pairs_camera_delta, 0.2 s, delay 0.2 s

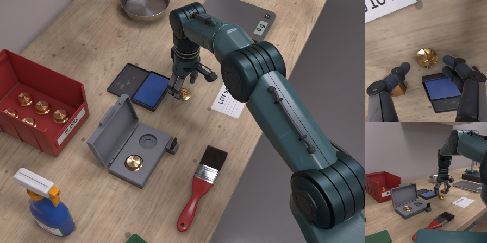R 6 -90 1090, -3 55 83, -63 64 -44, 47, tips 0 -31 122, 10 30 123, -10 30 123. Camera 891, 3 -56 -83

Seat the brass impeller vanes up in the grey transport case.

position x=-1 y=+8 z=+12 rotation rx=+0.1 ry=+0.0 rz=+0.1 grip=+1 thumb thumb_x=+0 thumb_y=+0 thumb_z=+0 index index_x=+0 index_y=+1 index_z=+0 middle middle_x=+0 middle_y=+1 middle_z=+0
